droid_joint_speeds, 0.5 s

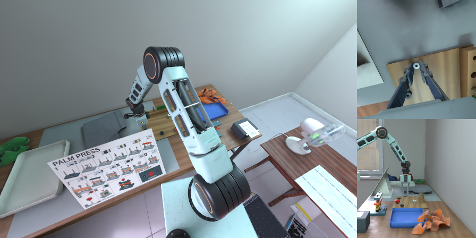R joints -15 53 17 94 -24 37 -56, 502 245 30, 0 0 -100, 98 19 0, 20. Torso joints 406. Base. Camera -6 119 736, 62 -13 -78, -21 -98 0

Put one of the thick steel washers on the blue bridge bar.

[0.01, -0.05, 0.01, 0.02, 0.01, 0.03, 0.00, 1.00, 0.000, 0.000, 0.000, 0.000]
